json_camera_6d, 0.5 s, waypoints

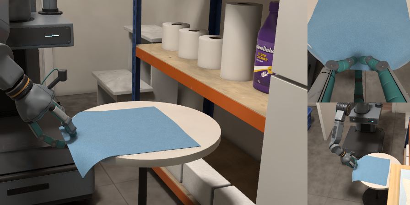R -208 73 1071, 57 65 50, 0 61 -80, 18, tips 0 -12 147, 10 4 148, -25 14 152. Camera 896, 3 -95 -32
{"arm": {"position": [-0.208, 0.073, 1.071], "rotation": [0.823, -0.454, -0.341, 0.005, 0.606, -0.795], "gripper": 0.018, "thumb": [0.000, -0.012, 0.147], "index": [0.010, 0.004, 0.148], "middle": [-0.025, 0.014, 0.152]}}

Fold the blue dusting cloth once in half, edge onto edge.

{"arm": {"position": [-0.208, 0.076, 1.074], "rotation": [0.826, -0.449, -0.340, 0.006, 0.610, -0.792], "gripper": 0.000, "thumb": [0.000, -0.011, 0.147], "index": [0.010, 0.015, 0.147], "middle": [-0.002, 0.002, 0.143]}}
